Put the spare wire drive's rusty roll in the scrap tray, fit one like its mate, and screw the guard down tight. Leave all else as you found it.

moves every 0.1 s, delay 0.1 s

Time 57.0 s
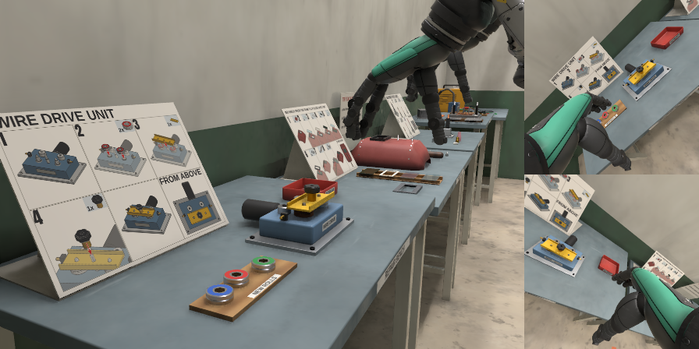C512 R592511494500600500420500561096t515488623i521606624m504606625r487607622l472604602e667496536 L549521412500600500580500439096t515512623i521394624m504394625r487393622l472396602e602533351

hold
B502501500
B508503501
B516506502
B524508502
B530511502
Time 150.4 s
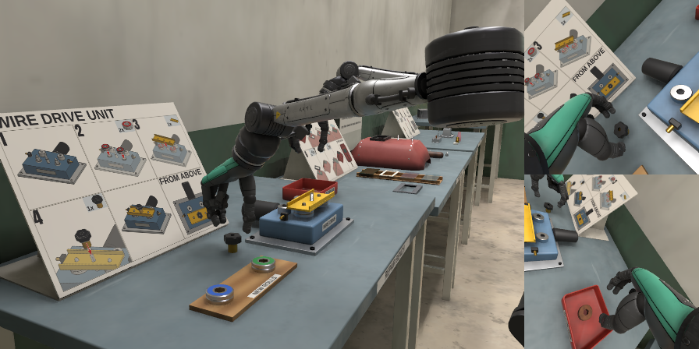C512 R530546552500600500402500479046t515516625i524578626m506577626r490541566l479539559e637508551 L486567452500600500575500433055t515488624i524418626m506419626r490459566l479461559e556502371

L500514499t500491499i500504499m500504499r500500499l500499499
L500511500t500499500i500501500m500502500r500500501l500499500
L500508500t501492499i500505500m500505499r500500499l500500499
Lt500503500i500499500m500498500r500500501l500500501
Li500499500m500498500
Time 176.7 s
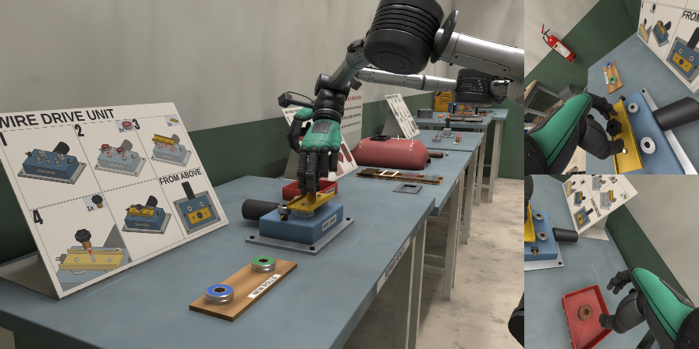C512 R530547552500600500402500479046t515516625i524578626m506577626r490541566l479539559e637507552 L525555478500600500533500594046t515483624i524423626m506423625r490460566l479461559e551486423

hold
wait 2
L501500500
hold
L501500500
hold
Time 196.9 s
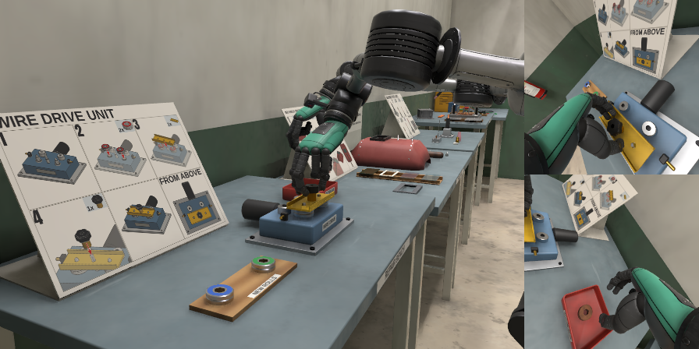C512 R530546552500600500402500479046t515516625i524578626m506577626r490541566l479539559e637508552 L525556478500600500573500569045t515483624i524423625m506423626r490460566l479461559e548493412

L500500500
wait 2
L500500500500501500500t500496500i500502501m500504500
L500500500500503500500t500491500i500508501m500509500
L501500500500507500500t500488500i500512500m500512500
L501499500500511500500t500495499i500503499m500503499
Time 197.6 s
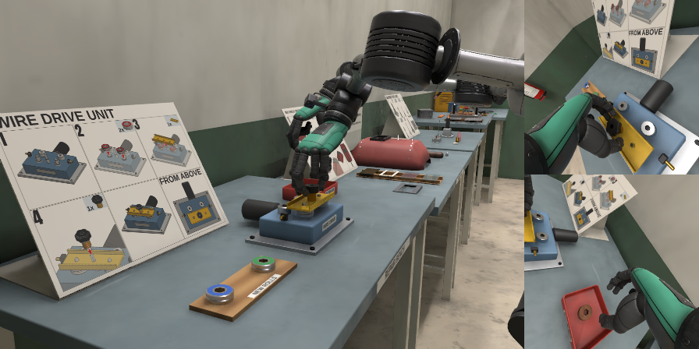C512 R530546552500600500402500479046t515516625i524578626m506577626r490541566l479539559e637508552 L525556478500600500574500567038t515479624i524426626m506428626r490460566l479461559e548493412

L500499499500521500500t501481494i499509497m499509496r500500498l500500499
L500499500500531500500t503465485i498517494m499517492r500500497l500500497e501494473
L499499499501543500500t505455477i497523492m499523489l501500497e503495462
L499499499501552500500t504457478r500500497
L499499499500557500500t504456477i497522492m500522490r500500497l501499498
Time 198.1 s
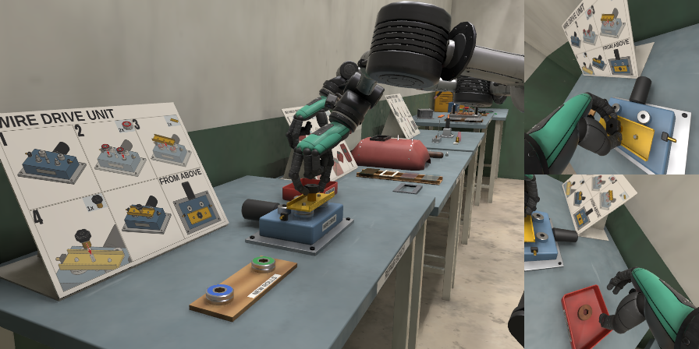C512 R530546552500600500402500479046t515516625i524578626m506577626r490541566l479539559e637507551 L525556478500600500596500528024t517472624i523434624m505434624r490460564l479461557e548491401

L499499500500557500500l500500498
L499499500501556500500t502459480i498521493m500520491r500500497l500500498e512511454
L500499500501555500500t501463483i498518494m499518492l500500498e512509463
L500499500501551500500t500466486i498516495m499516494r500499497l500499498e509508475
L500500501501547500500t500469487i498514495m499515494r500499497l500499498e505507486
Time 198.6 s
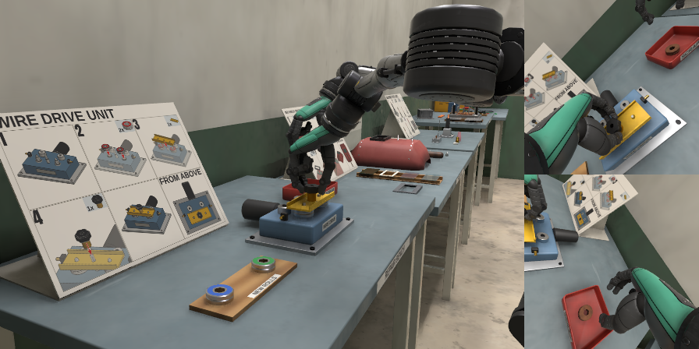C512 R530546551500600500402500479046t515516625i524578626m506577626r490541566l479539559e637507552 L525556478500600499575499433024t517472624i524434625m507434624r490460560l479460554e553496378

L500499501501544500500t500472489i498513496m499514495e501506496
L499499501501543499500t500473490i498512497m499513495r500499498l500499499e498506503
L499499501501543499500l500499499e494510511
L499500501501546500500r500499499e491512518
L500500501501550500500i498511496r500498499
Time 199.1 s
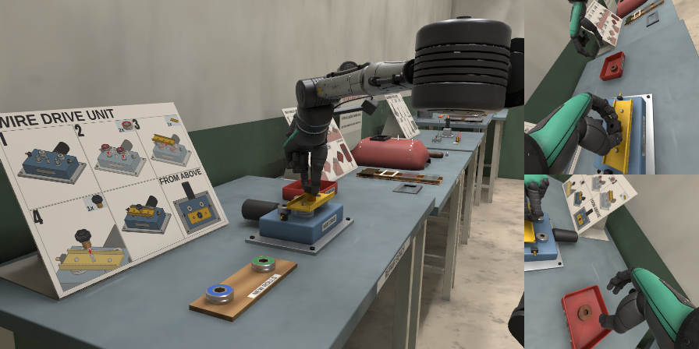C512 R530546552500600500402500479046t515516625i524578626m506577626r490541566l479539559e637507552 L525556478500600499511499401024t516473624i524434625m506434625r490459557l478459551e553500376

L500500501500549499500t499475491m500512495
L500500501500542499500
L500499501500534500500t499472490i498512496m500513495
L500499501500527500500t500469488i498514496m500514495e494499528
L500499501499522500500t500467487i498515496m499515494
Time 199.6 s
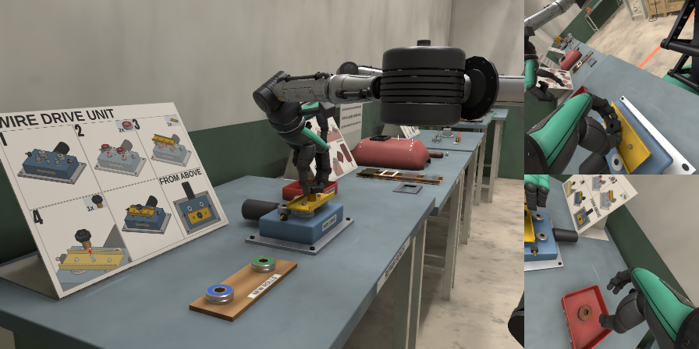C512 R530546552500600500402500479046t515516625i524578626m506577626r490541566l479539559e637507552 L525556478500600501432500427024t516473624i524434625m506434625r490457556l478458551e548504391

L501499501499518500500
L501499501499514500500t500469487i497515495
L501499501499512500500t499470488i497514495m500514494
L501499501499509500500t499472490i498513496m501513495
hold
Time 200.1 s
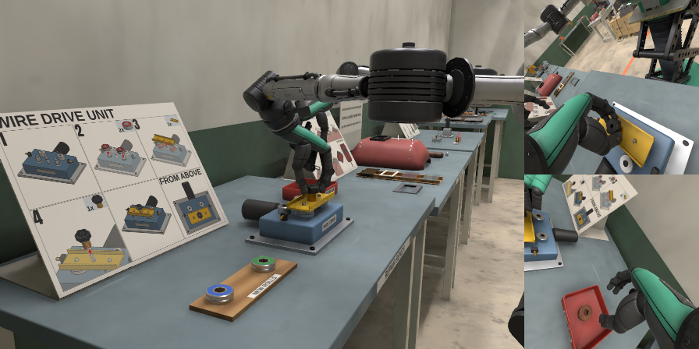C512 R530546552500600500402500479046t515516625i524578626m506577626r490541566l479539559e637507552 L525556478500600500413500451024t517472624i524434625m505434625r490457556l478458551e547504400

Lt498472490
Lt497473490i498512496m500512495
Lt497474490
L501500501500504500500t497475491i498511497m500511496
L501500501500510500500t497474491
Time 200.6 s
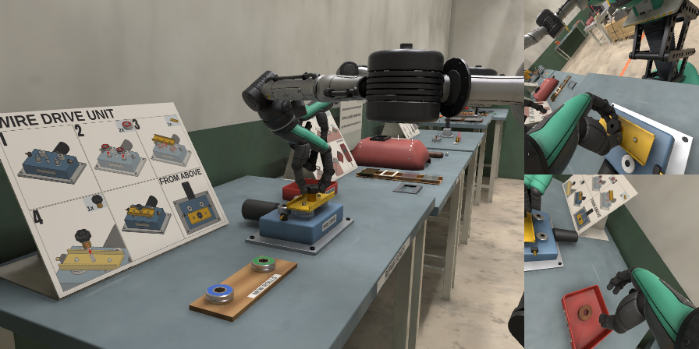C512 R530546552500600500402500479046t515516625i524578626m506577626r490541566l479539559e637507552 L525556478500600500411500454024t517473624i524434625m506434625r490457556l478458551e546504401

L501499501500514500500t497472490i498512496m500512495
L501499501499514500500t497473490
L501499501499512500500
L501499501500509500500
L501499500500506500500t496472489i498513496
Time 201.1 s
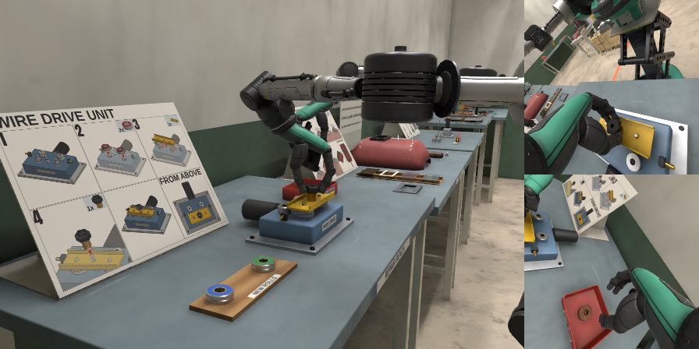C512 R530546552500600500402500479046t515516625i524578626m506577626r490541566l479539559e637507552 L525556478500600500404500472024t517473624i524434625m506434625r490457556l478458551e546505407

Lt496471489
Lm499513495
hold
hold
L501499501500508500500
L501499501500514500500e501496515
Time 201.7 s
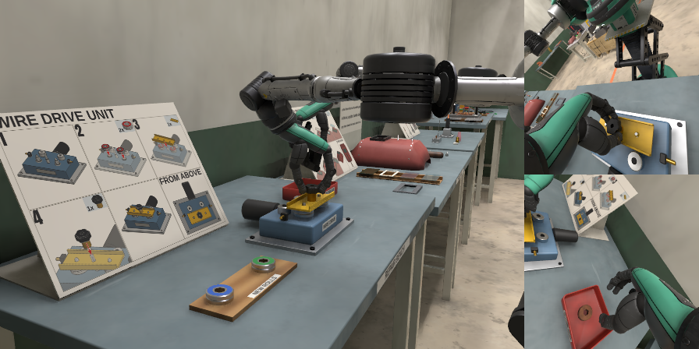C512 R530546552500600500402500479046t515516625i524578626m506577626r490541566l479539559e637507552 L525556478500600500403500477024t517472624i524434625m505434625r490457556l478458551e546505408

L501500501500516500500
L501499500500514501500
L501499500500510501500t494472489i498514496m501512495
L501500500500507500500
L501500500500505500500
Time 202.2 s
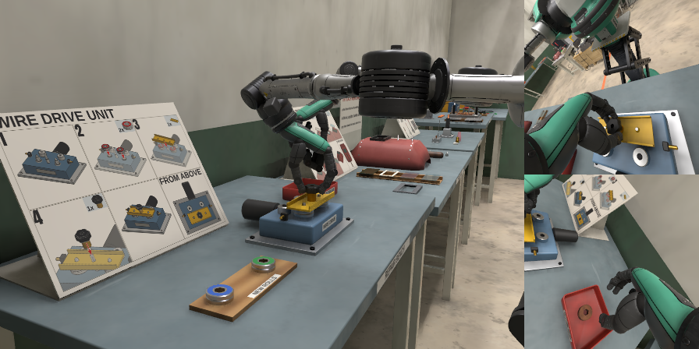C512 R530546552500600500402500479046t515516625i524578626m506577626r490541566l479539559e637507551 L525556478500600500400500498023t518472624i524433625m505435625r490457556l478458551e547504414

hold
hold
L501499500499508500500t493472489i498513496m501511496
L501499500499514500500
L501500500500516500500
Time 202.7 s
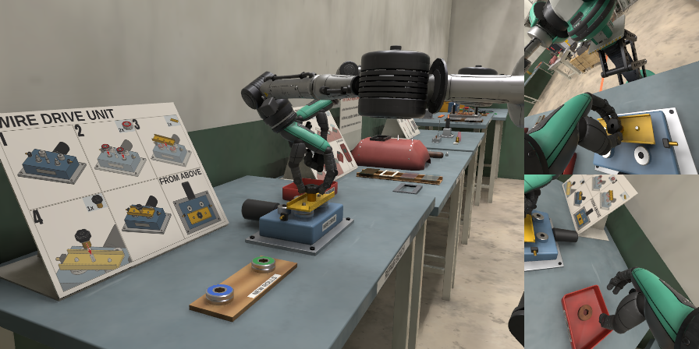C512 R530546552500600500402500479046t515516625i524578626m506577626r490541566l479539559e637507551 L525556478500600500400500505024t517472624i524433625m506435625r490457556l478458551e547504416

L501500500500514500500
L501499499500511500500t492473490m500511496
L500500499500507500500
L500500499500505500500
hold
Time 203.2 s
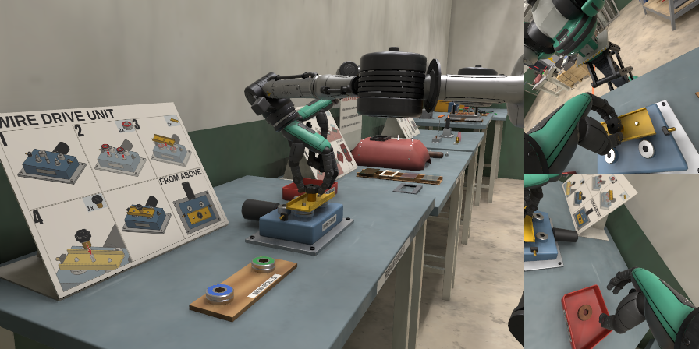C512 R530546552500600500402500479046t515516625i524578626m506577626r490541566l479539559e637507551 L525556479500600500403500525024t518472624i523433625m506435625r490457556l478458551e548504421

Lt491472489
hold
Lt501475491i498515496
L500499498
Lt502482494i499511497m500506497
Lt500494498i500504499m500502499
L500498498t499500500i500499500m500499500
Lt499501500i500498500m500499500
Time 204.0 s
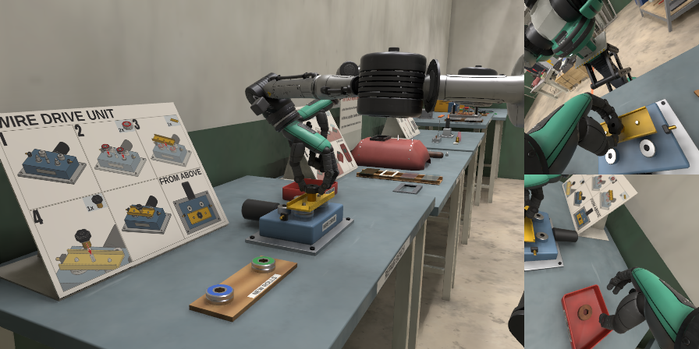C512 R530546552500600500402500479046t515516625i524578626m506577626r490541566l479539559e637507551 L525556479501600500404501527023t509472623i524433625m506436625r490457556l478458551e548504422

L499495498t499501500i500498500m500498500
L499486498t500501500i500498500m500498500
L500475497500498501500t501505500i500495500m500494500r500501501l500501501e500487495
L503466488500490500500t504511500i500489500m501488499r500501502e497483478
L505463475500479500500t505515501i500485500m500484500r500502506l501502505e496485456
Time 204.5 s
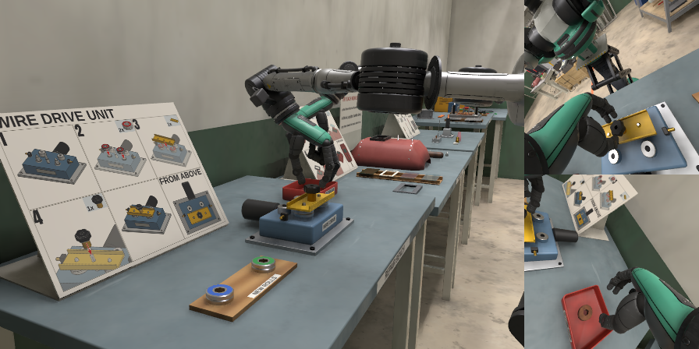C512 R530546552500600500402500479046t515516625i524578626m506577626r490541566l479539559e637507551 L525551478500600500404500527031t508475623i524429625m506431625r490457556l478459551e548502421

L508473456500464500500t505513501i500488500m500488500r500501504l501501504e499493425
L510481443500453500500i500495500r500501507e509498404
L512490439500450499500t502503500r500501505l500500502e521506402
L512494445501453498500r500501503e530511413
L509493460501464499500r500500502l500500502
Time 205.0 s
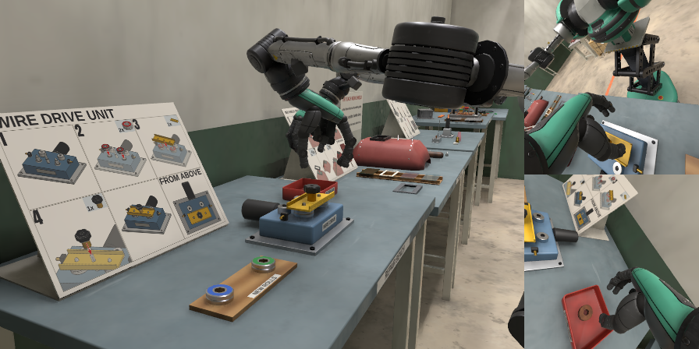C512 R530547551500600500402500479046t515516625i524578626m506577626r490541566l479539559e637508552 L529539456499600499407499464062t514492625i524414625m506415625r490460564l479460556e551499383

L507497473500475499500l500500502
L503497487500487499500
Ll500500501
Ll501501501
hold
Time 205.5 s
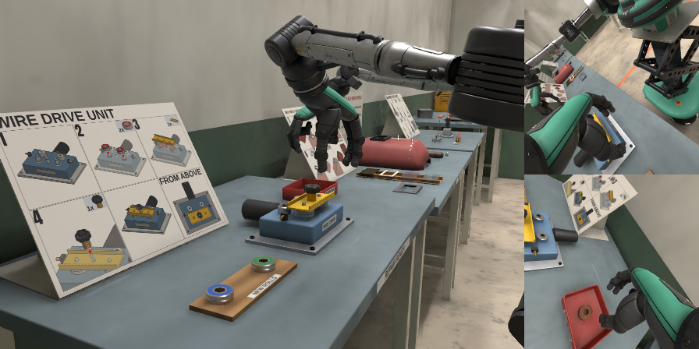C512 R531546552500600500402500479046t515516625i524578626m506577626r490541566l479539559e637507552 L532537443500600500428500430062t515492624i524415625m506415625r490460566l478460559e561502363

L500500500
hold
hold
L500499499
hold
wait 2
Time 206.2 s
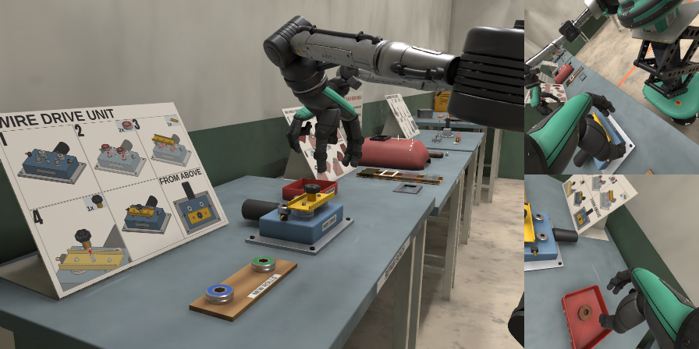C512 R530546552500600500402500479046t515516625i524578626m506577626r490541566l479539559e637507552 L532537443500600500428500431062t515492624i524415625m506415625r490460566l479461559e561502364

hold
hold
hold
hold
hold
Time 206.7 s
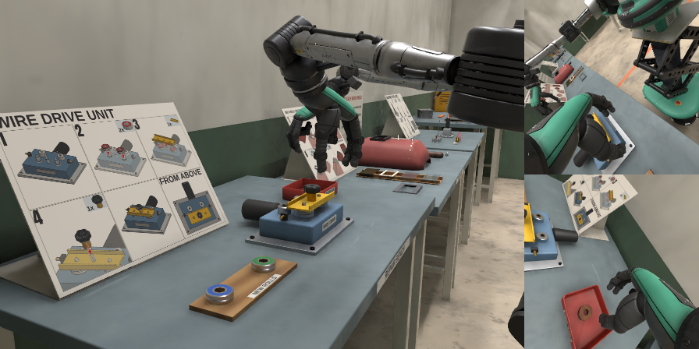C512 R530546552500600500402500479046t515516625i524578626m506577626r490541566l479539559e637507552 L532536443500600500428500431062t515492624i524415625m506415625r490460566l479461559e561502364

hold
hold
hold
hold
hold
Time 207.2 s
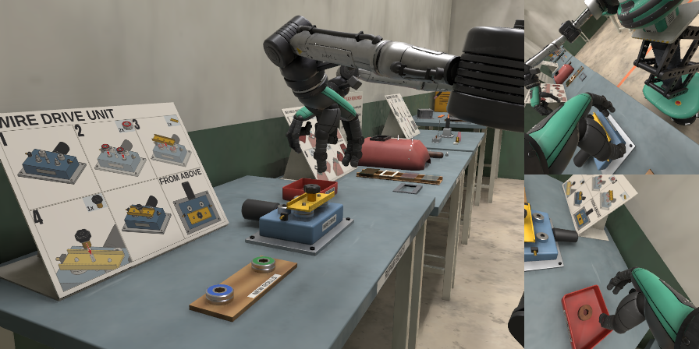C512 R530546552500600500402500479046t515516625i524578626m506577626r490541566l479539559e637507552 L532536443500600500428500431062t515492624i524415625m506415625r490460566l479461559e561502364

done
